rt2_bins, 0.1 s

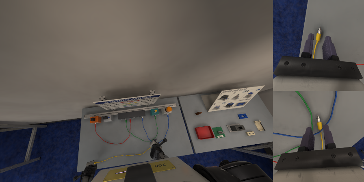R 49 -166 68, 20 -24 -95, -76 -65 0, 26. L -45 422 68, -3 33 -94, 100 8 0, 26. Base. Camera 215 -8 1032, 36 -5 -93, -14 -99 0

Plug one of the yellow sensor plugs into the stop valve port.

0 127 124 126 129 129 121 194 129 128 125 128 128 128 186 128 128 128
